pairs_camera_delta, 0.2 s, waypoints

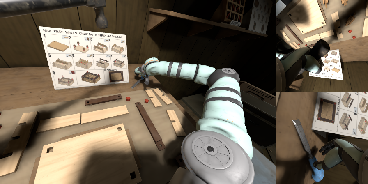R 20 -115 680, 19 25 95, -85 -44 29, 34, tips 13 16 105, 18 62 105, 3 63 105. L -285 -80 111, -62 -42 67, -40 -57 -72, 0, tips 16 -52 82, 17 -31 62, 3 -34 65. Base. Head -42 30. Camera 396, 16 -75 -64

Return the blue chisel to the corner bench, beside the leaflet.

R: position x=+0 y=+11 z=+7 rotation rx=-0.1 ry=+0.0 rz=+0.0 grip=+1 thumb thumb_x=+0 thumb_y=+0 thumb_z=+0 index index_x=+0 index_y=+1 index_z=+0 middle middle_x=+0 middle_y=+0 middle_z=+0 | L: position x=+1 y=-1 z=-1 rotation rx=+1.1 ry=+1.3 rz=-1.2 thumb thumb_x=+5 thumb_y=-13 thumb_z=-17 index index_x=+0 index_y=+1 index_z=-4 middle middle_x=+0 middle_y=+2 middle_z=-5 | base forward=+0 left=+0 turn_left=+0.0
